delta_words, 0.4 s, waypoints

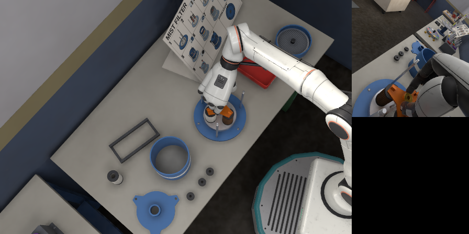R 45 1312 477, -3 100 0, -51 -2 -86, 9, tips 21 45 176, 22 87 178, 10 64 89, -14 61 80, -31 60 72. Camera 2308, -9 95 31, 100 9 0

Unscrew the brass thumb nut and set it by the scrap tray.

R down 1 ccw 1 close 9t501507498i501493498m500500501r500500500l501499500
